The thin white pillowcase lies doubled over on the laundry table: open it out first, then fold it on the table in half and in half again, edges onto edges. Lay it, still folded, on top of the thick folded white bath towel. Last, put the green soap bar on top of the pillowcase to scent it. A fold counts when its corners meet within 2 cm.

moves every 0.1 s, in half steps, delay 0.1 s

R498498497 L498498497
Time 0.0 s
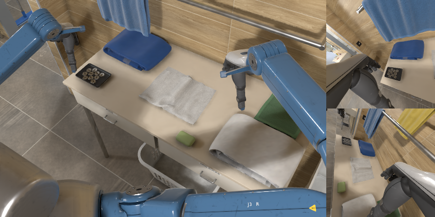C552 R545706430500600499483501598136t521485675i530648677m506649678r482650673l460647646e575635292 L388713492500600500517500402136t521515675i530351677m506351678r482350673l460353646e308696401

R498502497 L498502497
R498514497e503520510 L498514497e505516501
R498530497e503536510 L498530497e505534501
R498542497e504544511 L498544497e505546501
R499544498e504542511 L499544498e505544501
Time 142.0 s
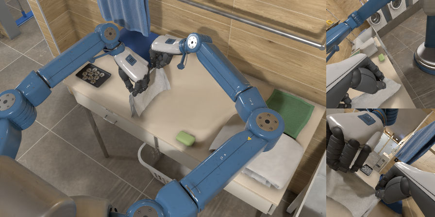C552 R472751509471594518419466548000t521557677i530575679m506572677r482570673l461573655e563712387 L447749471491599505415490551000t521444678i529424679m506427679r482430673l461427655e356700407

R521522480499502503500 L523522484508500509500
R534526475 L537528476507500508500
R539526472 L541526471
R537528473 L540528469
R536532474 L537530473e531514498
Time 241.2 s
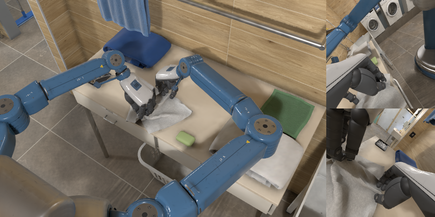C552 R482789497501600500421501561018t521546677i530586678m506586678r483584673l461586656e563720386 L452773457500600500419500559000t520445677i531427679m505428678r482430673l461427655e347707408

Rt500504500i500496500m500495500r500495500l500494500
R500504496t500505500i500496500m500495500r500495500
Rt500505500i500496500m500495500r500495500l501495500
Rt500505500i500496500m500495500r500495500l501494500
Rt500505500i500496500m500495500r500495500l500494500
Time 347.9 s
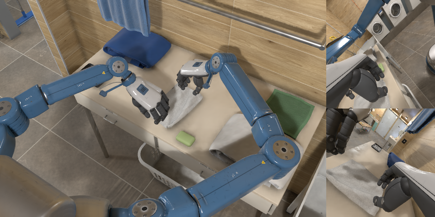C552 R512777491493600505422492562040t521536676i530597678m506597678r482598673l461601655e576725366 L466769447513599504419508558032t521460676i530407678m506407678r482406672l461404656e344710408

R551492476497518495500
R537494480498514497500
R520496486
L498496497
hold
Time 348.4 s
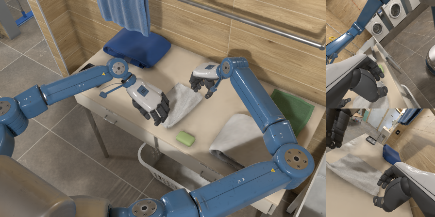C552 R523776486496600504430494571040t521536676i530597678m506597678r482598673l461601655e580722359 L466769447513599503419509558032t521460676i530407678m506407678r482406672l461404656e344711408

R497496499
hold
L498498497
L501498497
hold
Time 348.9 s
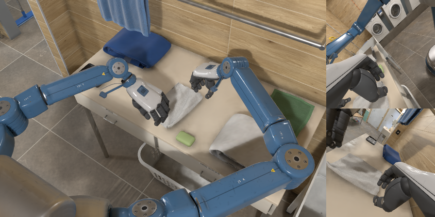C552 R523776486497600504429495571040t521536676i530597678m506597678r482598673l461601655e579722359 L466769447513599503419509558032t521460676i530407678m506407678r482406672l461404656e344711408

L499498498
hold
hold
R490514503501498502500
R484534508502494503500e489514521
R482546509502492503500e489514521
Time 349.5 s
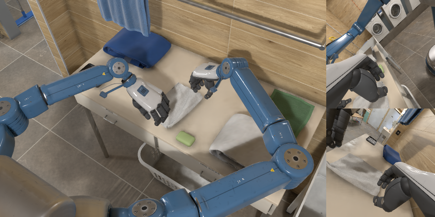C552 R521780488495600504428494569040t521536676i530597678m506597678r482598673l461601655e579723361 L466769447513599503419509558032t521460676i530407678m506407678r482406672l461404655e344710408

R484544508504492502500e490518518
R489536502
R495524499
R498508497
R498500497
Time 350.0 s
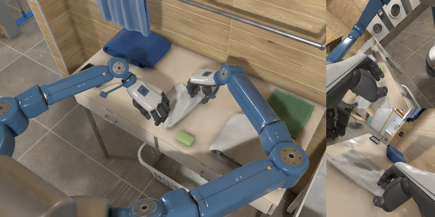C552 R519789489494600505425492566040t521536676i530597678m506597678r482598673l461601655e578725362 L466769447513599503419509558032t521460676i530407678m506407678r482406672l461404656e344711408

hold
R499498498
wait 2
Rt500504500i500498500m500497500r500496500l500497500
Rt500505500i500496500m500496500r500494500l500495500
Rt500505500m500495500
Rt500504500i500496500m500495500r500494500l500495500
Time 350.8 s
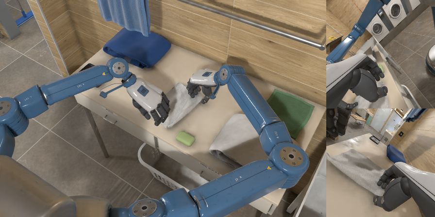C552 R519789489494600506426492566033t521539677i530594678m506594678r482593673l461597655e578725362 L466769447513599503419509558032t521460676i530407678m506407678r482406672l461404656e344711408

Rt500504500i500496500m500495500r500494500l500495500
R498498497t500504500i500496500m500495500r500494500
R498500497t500504500i500496500m500495500r500494500l500496500
Rt500504500i500496500m500495500r500494500l500496500
R497500499t500504500i500496500m500495500r500494500l500496500
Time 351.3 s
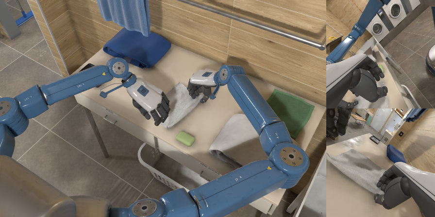C552 R519789489494600506426492566021t521545677i530588678m506587678r482584673l461591655e578725362 L466769447513599503419509558032t521460676i530407678m506407678r482406672l461404656e344711408

Rt500504500i500496500m500495500r500494500l500496500
Rt500505500i500496500m500495500r500494500l500496500
Rt500505500i500496500m500495500r500494500l500496500
R498502497t500505500i500496500m500495500r500494500l500496500
Rt500505500i500495500m500495500r500494499l500496500
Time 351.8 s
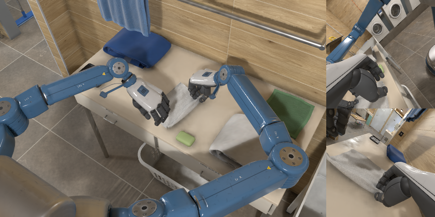C552 R519789489494600506426492566008t522551677i530582678m506579678r482575673l461584655e578725362 L466769447513599503419509558032t521460676i530407678m506407678r482406672l461404656e344711408

Rt500505500i500495500m500494500l500495500
Rt500506500i500495500m500494500l500495500
R497500499t500507499i500495500m500494499l500495500
Rt500508499i500494500m500494499l500495500
Rt499504499i500493500m500498499l500495500
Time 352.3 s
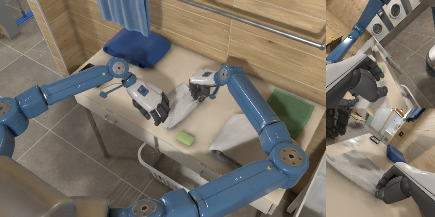C552 R519789489494600506425492566000t522554678i530576679m505574679r482570672l461577655e578725363 L466769447513599503419509558032t521460676i530407678m506407678r482406672l461404655e344711408

Rt500510497i500495498m500496498
Rt501522493i499489496m501493497
Rt502534488i499486494m501490496
R498502497500498500500t503537486i498484493m501490496
R497502499
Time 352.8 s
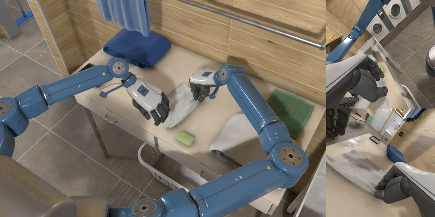C552 R519789489494600506425492566000t522553678i530573679m506570678r482570672l461573655e578725363 L466769447513599503419509558032t521460676i530407678m506407678r482406672l461404656e344711408

R494500501t503537486i498483493
R494500501
R494500501499500498500
R494500501
R492500502
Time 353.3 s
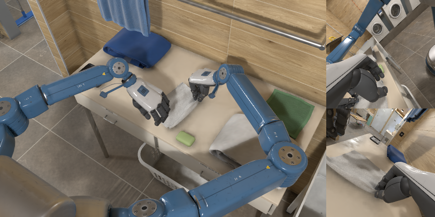C552 R518789490494600505425493566000t522554678i530573679m505570678r482570672l461572655e577726364 L466769447513599503419509558032t521460676i530407678m506407678r482406672l461404656e344711408

R492500502499500498500
R492500502
R493500504499500498500
R495500503
R494500501
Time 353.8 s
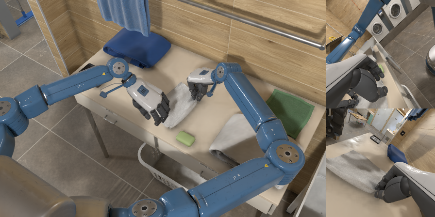C552 R517789491496600504425494566000t522554678i530573679m505570678r482570672l461572655e575727366 L466769447513599503419509558032t521460676i530407678m506407678r482406672l461404656e344711408

R494500501499500498500
R494500501
R494500501
hold
hold
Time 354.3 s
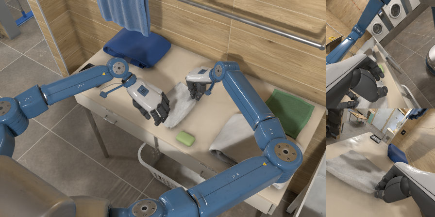C552 R516789492496600503425495566000t522554678i530573679m505570678r482570672l461572655e575727368 L466769447513599503419509558032t521460676i530407678m506407678r482406672l461404656e344711408

R498502497
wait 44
R515496494499506498500 L479490501501496502500
R532488490496514498500 L458482504499492503500
R547478486495520496500 L444476508498490504500
R556472481495524496500 L440474508498490504500
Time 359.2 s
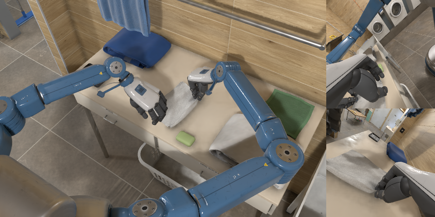C552 R520788491498600501429498571000t522554678i530573679m505570679r482570672l461572655e577725364 L460767448512599503417508555032t521460676i530407678m506407678r482406672l461404656e337708408

R561468478498526497500 L438472509499490505500
R563466476499526498500 L437474507497488507500
R561464473499526498500 L438474509497488507500
R556464469499526498500 L438474509499490505500
R550460468500526500500 L438474509498490504500
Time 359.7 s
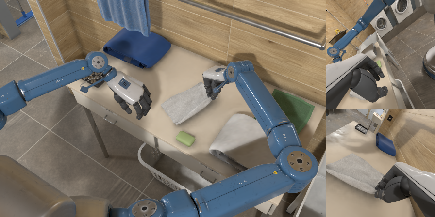C552 R538780485500600499449500586000t522554678i530573679m505570679r482570672l461572655e583718352 L444760451506600503411504546032t521460676i530407678m506407678r482406672l461404656e324702405

R547458462500526500500 L437474507496490505500
R547458458499528498500 L438474509497488507500
R543460456500528500500 L440474508497488507500
R541462452500528500500 L448476506499492505500
R539464449499528498500 L456482505498494504500
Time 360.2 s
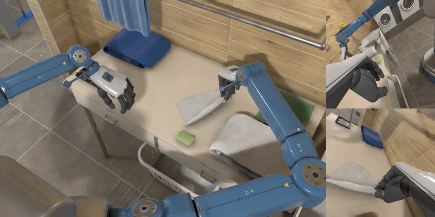C552 R551770474500600500474500596000t522554678i530573679m505570679r482570672l461572655e587709336 L427754454502600501407501536032t521460676i530407678m506407678r482406672l461404656e312696402

R535466446499530498500 L476490503499496503500
R533468443500530500500 L491496501
R531472439498530501500
R529474436497530499500e503478447
R526476434499530498500e501484448
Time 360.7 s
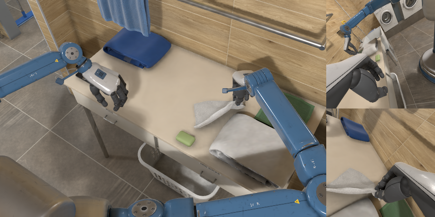C552 R561762459500600500503500600000t522554678i530573679m505570679r482570672l461572655e589700318 L423752455500600500406500534032t521460676i530407678m506407678r482406672l461404656e310695401

R525480432499530498500e499478447
R523484433498528501500e496476451
R522486431498528501500
R522490431497526499500
R521496429497524499500
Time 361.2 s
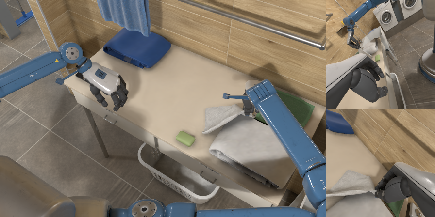C552 R568757441500600501531499595000t522554678i530573679m505570679r482570672l461572655e587692300 L423752455500600500406500534032t521460676i530407678m506407678r482406672l461404656e310695401

R520500428498524501500
R520500428498522501500
R518500429497520499500m501492495
R518502429497518499500e485484451
R522504431497516499500e485490451
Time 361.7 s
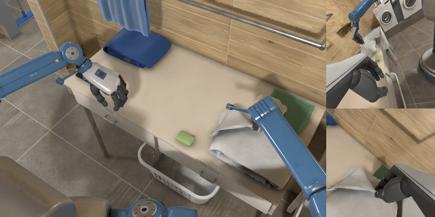C552 R574758422500600501550499586000t522554678i530573679m506569678r482570672l461572655e583685282 L423752455500600500406500534032t521460676i530407678m506407678r482406672l461404656e311695401

R526506434498512501500
R524508439498508501500
R520506448497506499500
R509500469
hold
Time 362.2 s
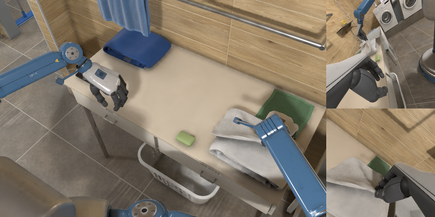C552 R580760406500600500558500582000t522554678i530573679m506570678r482570672l461572655e577682269 L423752455500600500406500534032t521460676i530407678m506407678r482406672l461404656e311695401

hold
hold
R499498498500502500500
hold
hold
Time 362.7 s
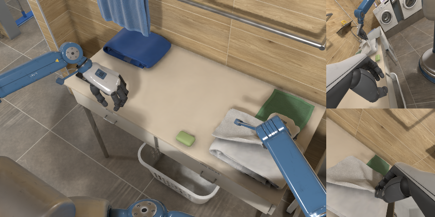C552 R580760406500600500558500581000t522554678i530573679m506570678r482570672l461572655e577682270 L423752455500600500406500534032t521460676i530407678m506407678r482406672l461404656e311695401

hold
hold
R502504485503500498500
R507510468507502496500
R509512460510504494500
R509512460510504494500
